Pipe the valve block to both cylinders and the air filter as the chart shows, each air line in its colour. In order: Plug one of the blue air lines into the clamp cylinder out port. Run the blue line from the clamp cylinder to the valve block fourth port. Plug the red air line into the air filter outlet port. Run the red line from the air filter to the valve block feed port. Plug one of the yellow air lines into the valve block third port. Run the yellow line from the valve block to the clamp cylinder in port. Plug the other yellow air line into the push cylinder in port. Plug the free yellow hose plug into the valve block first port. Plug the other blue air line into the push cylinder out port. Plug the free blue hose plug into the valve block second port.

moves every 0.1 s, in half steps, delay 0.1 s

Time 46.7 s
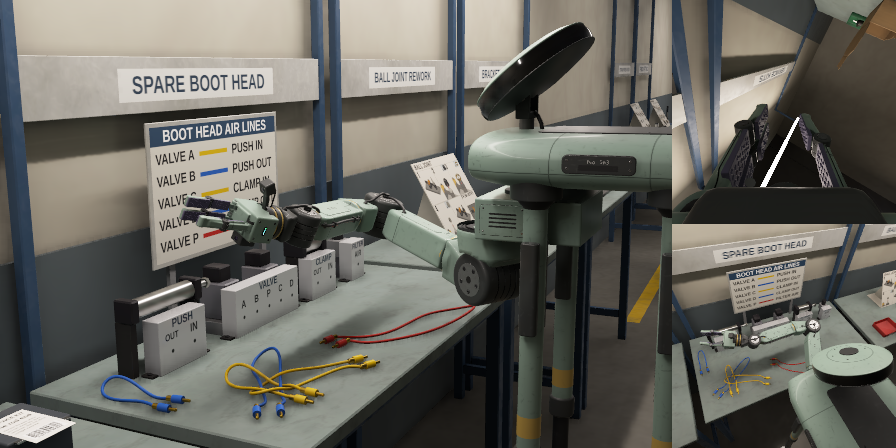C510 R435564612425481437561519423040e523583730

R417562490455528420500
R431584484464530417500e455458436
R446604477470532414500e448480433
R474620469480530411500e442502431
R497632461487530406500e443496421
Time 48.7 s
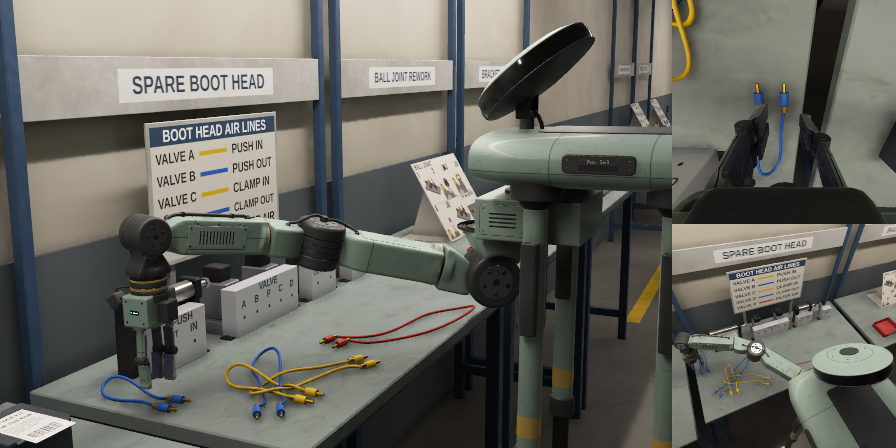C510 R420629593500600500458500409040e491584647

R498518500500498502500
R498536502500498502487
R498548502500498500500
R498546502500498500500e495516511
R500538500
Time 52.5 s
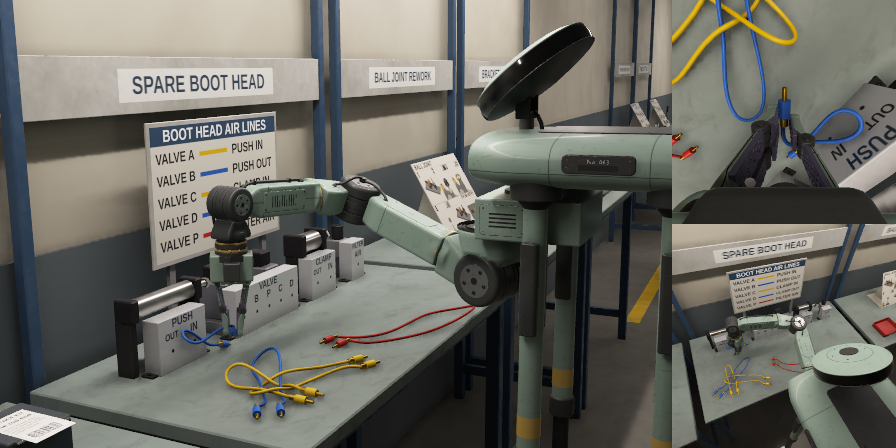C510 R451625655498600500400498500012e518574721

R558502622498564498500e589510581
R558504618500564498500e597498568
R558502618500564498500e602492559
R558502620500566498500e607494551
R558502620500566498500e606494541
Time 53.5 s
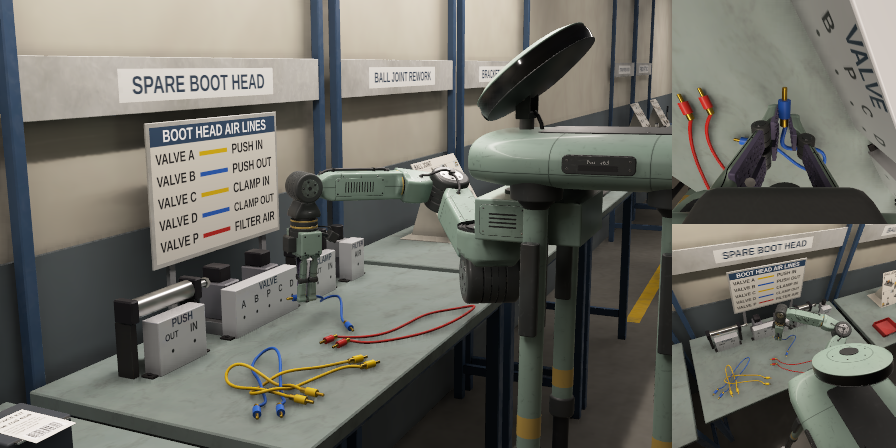C510 R484626719498600499465500594012e574573746

R558502618500564500500e579498499
R558502618500564500500e571498494
R556504618500562500500e559498493
R545510614500558498500e541504497
R530520604500550498500e518506500
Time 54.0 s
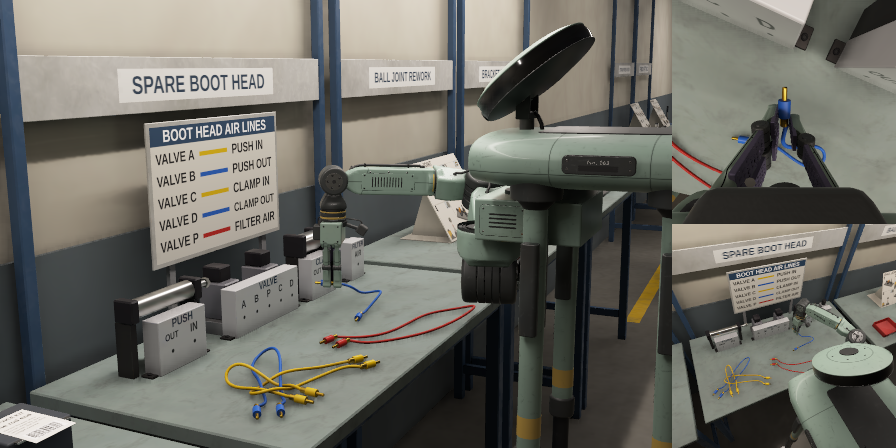C510 R500627751498600500524501597010e591574745

R504534581502536500500
R480540550502518500500
R479528524
hold
R498500498502500500500
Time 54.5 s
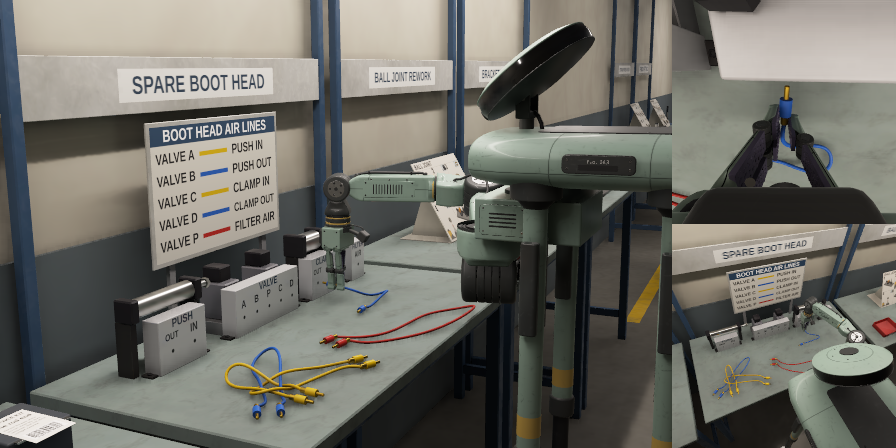C510 R500635767498600500545501589010e589577746

hold
R498500500
hold
hold
hold
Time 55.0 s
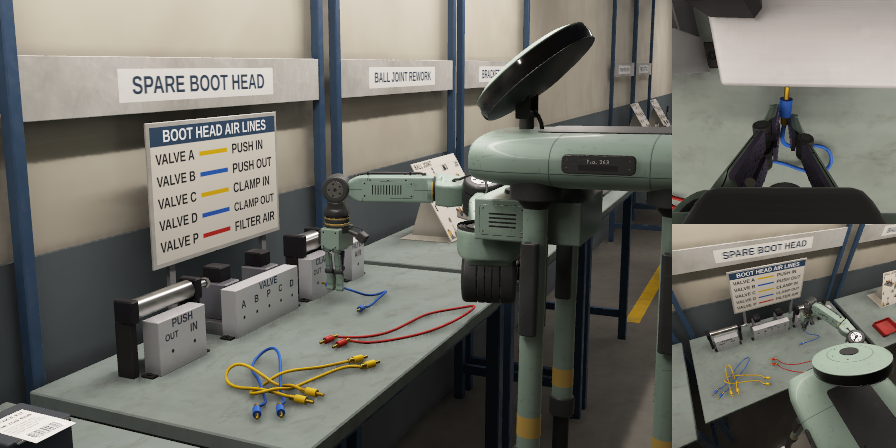C510 R500635767498600500545500589010e588577746

hold
hold
hold
R496498500497494496500
R492496501495490489500
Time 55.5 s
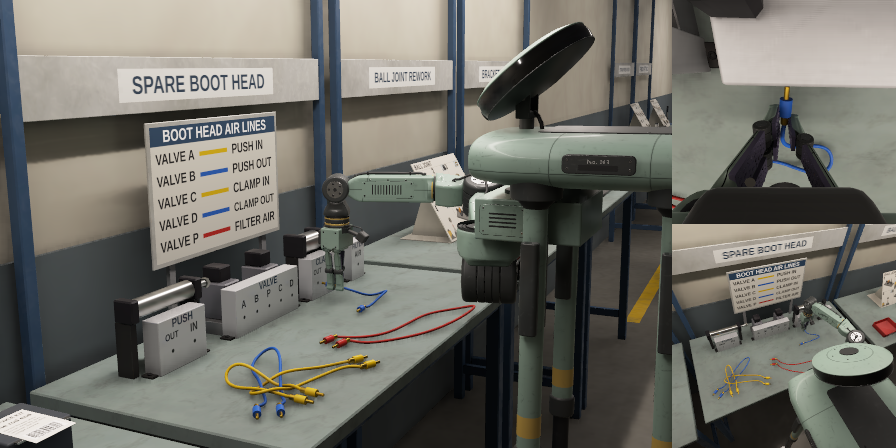C510 R500635767499600500545500589010e587577747

R490498503
R492500503
R491500505
R489500507
R489500505
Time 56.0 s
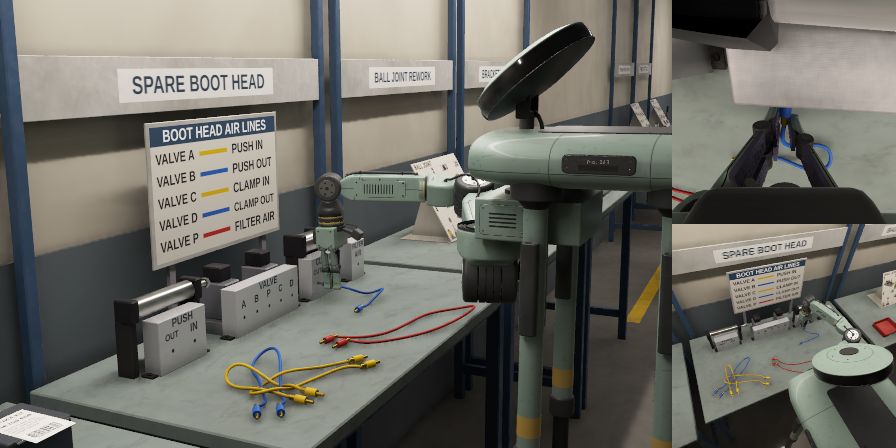C510 R497634768503600498541500591010e582578747

R492500503
R494500503
hold
hold
hold
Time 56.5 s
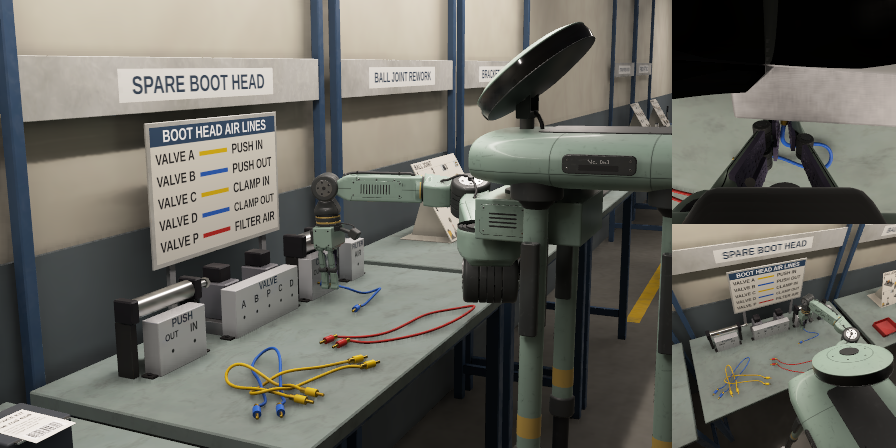C510 R496634768504600498541500591010e581578747

R487500507
R476500511
R476500511e476498499
R474500513e480498500
R476502513e486498500
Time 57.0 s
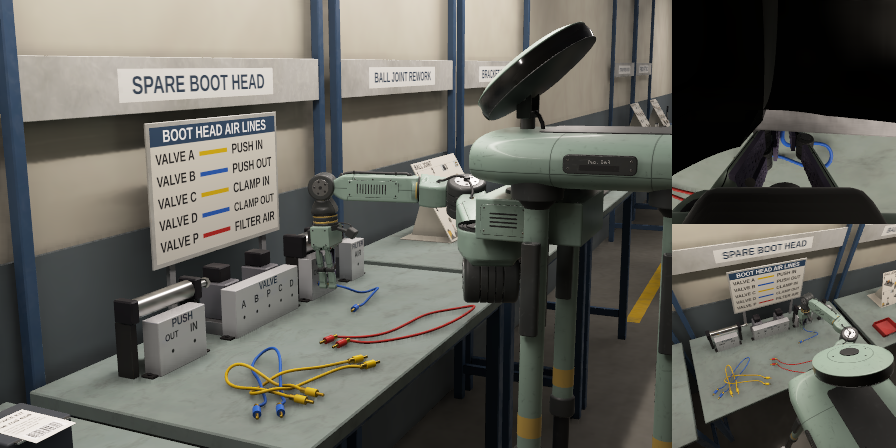C510 R494634770505600497541500591010e577578747

hold
R483502508
hold
hold
R491504505
R498504500
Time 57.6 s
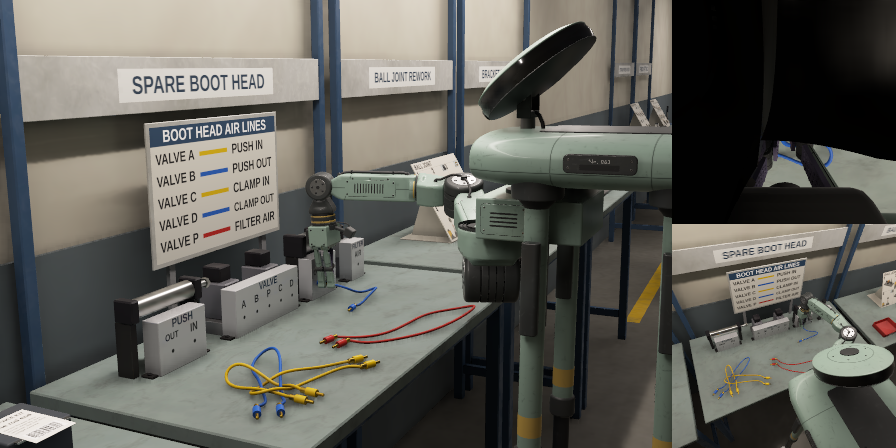C510 R494634770505600497541500591010e577577747

R498504500
hold
hold
R500500500500500500500
hold
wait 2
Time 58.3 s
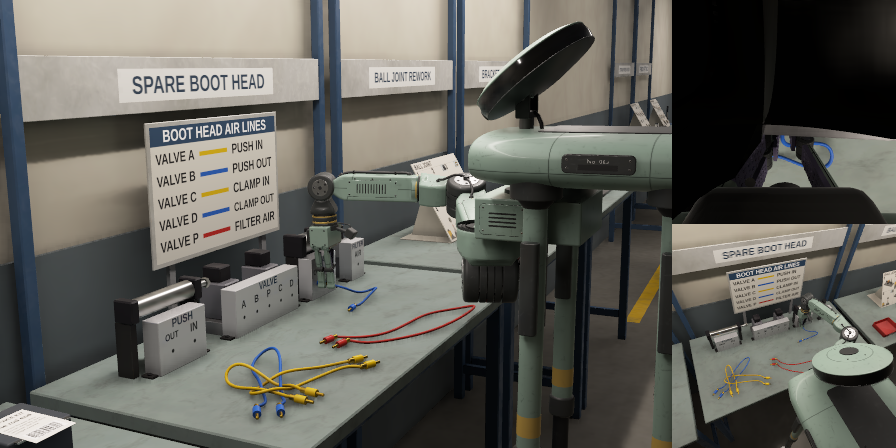C510 R494634770504600498541500591010e579577747

R500500500500500500517
hold
hold
hold
hold
hold
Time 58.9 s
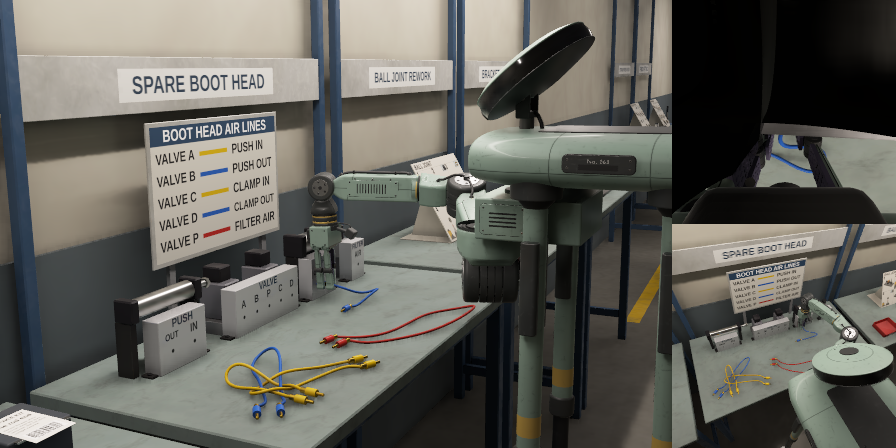C510 R494634770504600498542500591027e579577747

hold
hold
R500474500500498500503
R500450496500494502505
R505452489500478502500
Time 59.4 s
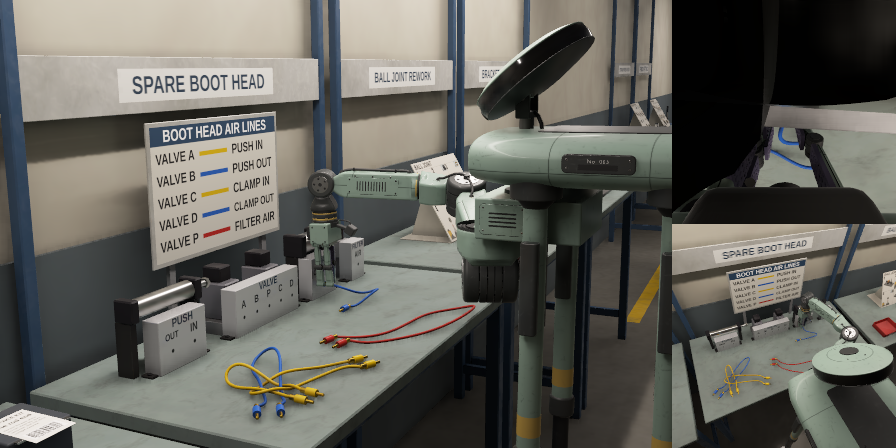C510 R494627769503600499538500593032e579576747

R511470479502460502503e519486494
R516488470502442504500e531496498
R521498462499430506500e538510503
R521504458499422506500e540520505
R522506454499418506504e538524505
